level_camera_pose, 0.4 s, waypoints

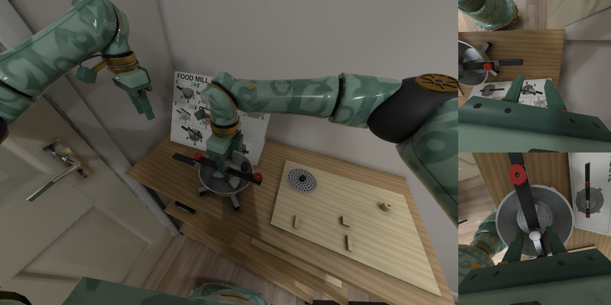R -11 357 298, 0 100 0, 43 0 90, 45. L -251 250 401, 1 100 0, -77 1 64, 42. Base. Camera 493, 0 73 69, 100 0 0
R497589325500600500543500590045 L437562350501600500423501564042 B500500500

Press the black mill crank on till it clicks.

R501570321500600500543500590045
